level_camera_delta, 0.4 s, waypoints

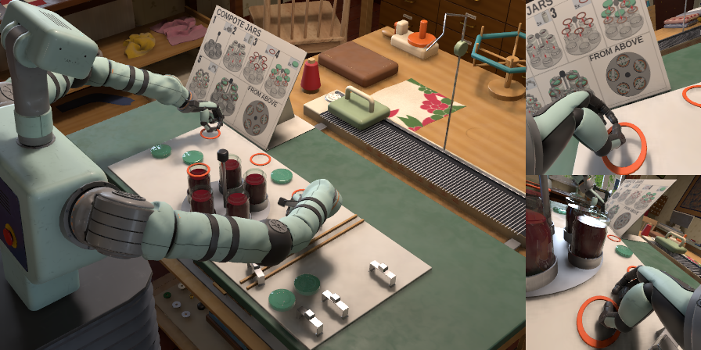R 46 1188 1402, -42 91 4, 10 0 100, 8, tips 15 25 91, 15 54 92, 5 37 62. L -145 1158 1774, 34 91 -24, -58 1 -81, 0, tips 15 -30 90, 16 -43 92, 6 -37 57. Base. Camera 1195, -1 60 80, 100 1 0

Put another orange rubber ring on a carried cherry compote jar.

R500501500500500500499t499500500i500500499m500500499 L499491500499500500501t500497499i500502499m500500499 B500500500
